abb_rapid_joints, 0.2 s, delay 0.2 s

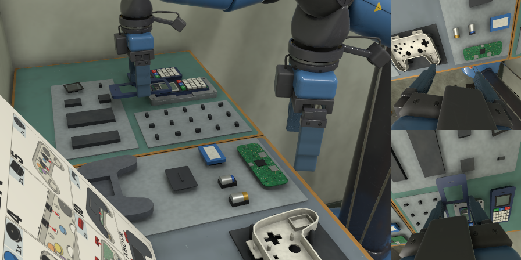R joints 13 11 92 0 -103 9, 493 -310 49, 0 0 -100, -38 -93 0, 60. L joints -14 13 100 0 -113 -31, 495 116 110, 0 0 -100, -71 -71 0, 94. Torso joints 777. Camera 959 420 448, -56 -65 -51, -76 65 1
T_ROB_R: MoveAbsJ [12.9,11.0,91.6,0.0,-102.5,9.4], vmax, fine, tool0;
T_ROB_R: g_MoveTo 60.3;
T_ROB_L: MoveAbsJ [-13.5,13.4,99.6,0.0,-113.2,-31.4], vmax, fine, tool0;
T_ROB_L: g_MoveTo 94.0;
Set_torso [776.8];

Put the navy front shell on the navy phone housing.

T_ROB_R: MoveAbsJ [14.3,1.3,103.4,-0.1,-104.8,7.9], vmax, fine, tool0;
T_ROB_R: g_MoveTo 54.8;
